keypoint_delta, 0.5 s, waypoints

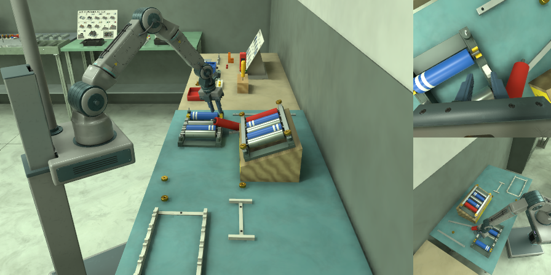R 27 696 1648, 25 95 18, 86 -13 -50, 32. Base. Camera 1637, -1 46 89, 100 3 0

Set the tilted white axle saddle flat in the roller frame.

R544515447443485530457498573 B500500500
